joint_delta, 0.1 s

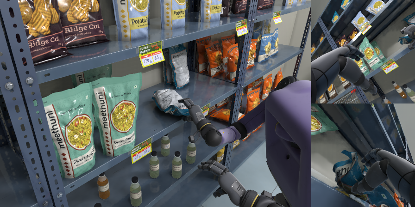R joints 50 7 -45 94 -87 -98 60, 606 -225 981, 51 -83 -24, 12 -21 97, 70, tips 16 -3 105, 26 83 107, 7 83 107. L joints 52 71 -48 121 -57 -5 132, 565 219 974, 63 -56 -53, -42 33 -85, 83, tips 17 11 104, 26 -92 107, 7 -92 107. Torso joints 217. Camera 732 795 1547, 0 -89 -46, -100 0 -1

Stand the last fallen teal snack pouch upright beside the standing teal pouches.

R502503498498504498504489t500506500i500495500m500495500
